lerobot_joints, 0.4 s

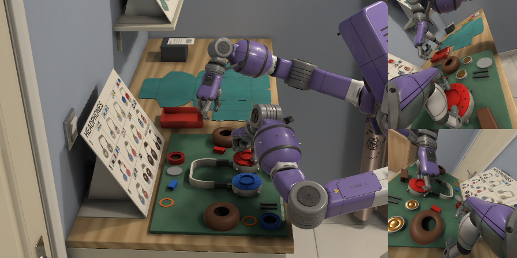R joints 122 38 -62 54 102 -90 -49, 633 -231 93, -1 0 -100, 38 93 0, 32, tips 15 14 108, 16 79 109, 6 44 74, -10 41 66. L joints 111 22 -64 102 71 -78 19, 519 -58 42, 2 0 -100, -57 82 -1, 25, tips 17 -19 107, 17 -74 107, 7 -45 63, -10 -42 56. Torso joints 358. Base. Camera 537 1467 988, 8 -87 -48, -100 -8 -3
{"right_j1.pos": 122.2, "right_j2.pos": 37.8, "right_j3.pos": -62.0, "right_j4.pos": 53.7, "right_j5.pos": 102.4, "right_j6.pos": -90.1, "right_j7.pos": -49.1, "right_grip.pos": 33, "right_thumb_x.pos": 15.2, "right_thumb_y.pos": 14.4, "right_thumb_z.pos": 108.2, "right_index_x.pos": 15.6, "right_index_y.pos": 78.9, "right_index_z.pos": 108.5, "right_middle_x.pos": 6.2, "right_middle_y.pos": 43.5, "right_middle_z.pos": 74.0, "right_ring_x.pos": -10.4, "right_ring_y.pos": 40.5, "right_ring_z.pos": 66.2, "left_j1.pos": 110.8, "left_j2.pos": 22.3, "left_j3.pos": -63.7, "left_j4.pos": 101.5, "left_j5.pos": 70.8, "left_j6.pos": -78.0, "left_j7.pos": 18.8, "left_grip.pos": 27, "left_thumb_x.pos": 16.6, "left_thumb_y.pos": -18.8, "left_thumb_z.pos": 106.6, "left_index_x.pos": 16.6, "left_index_y.pos": -74.0, "left_index_z.pos": 107.4, "left_middle_x.pos": 6.5, "left_middle_y.pos": -44.5, "left_middle_z.pos": 63.3, "left_ring_x.pos": -9.9, "left_ring_y.pos": -42.5, "left_ring_z.pos": 55.9, "t1.pos": 358.2, "forward.pos": 0.0, "left.pos": 0.0, "turn_left.pos": 0.0}

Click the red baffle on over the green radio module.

{"right_j1.pos": 122.2, "right_j2.pos": 37.8, "right_j3.pos": -62.0, "right_j4.pos": 53.7, "right_j5.pos": 102.4, "right_j6.pos": -90.1, "right_j7.pos": -49.1, "right_grip.pos": 33, "right_thumb_x.pos": 15.1, "right_thumb_y.pos": 14.3, "right_thumb_z.pos": 108.1, "right_index_x.pos": 15.2, "right_index_y.pos": 78.9, "right_index_z.pos": 108.4, "right_middle_x.pos": 6.2, "right_middle_y.pos": 43.7, "right_middle_z.pos": 73.8, "right_ring_x.pos": -10.4, "right_ring_y.pos": 40.5, "right_ring_z.pos": 66.3, "left_j1.pos": 110.5, "left_j2.pos": 22.5, "left_j3.pos": -63.8, "left_j4.pos": 101.7, "left_j5.pos": 70.5, "left_j6.pos": -77.8, "left_j7.pos": 18.7, "left_grip.pos": 11, "left_thumb_x.pos": 16.8, "left_thumb_y.pos": -24.7, "left_thumb_z.pos": 105.1, "left_index_x.pos": 17.4, "left_index_y.pos": -67.8, "left_index_z.pos": 105.5, "left_middle_x.pos": 6.5, "left_middle_y.pos": -44.0, "left_middle_z.pos": 63.9, "left_ring_x.pos": -9.8, "left_ring_y.pos": -42.0, "left_ring_z.pos": 56.1, "t1.pos": 358.2, "forward.pos": 0.0, "left.pos": 0.1, "turn_left.pos": 0.0}
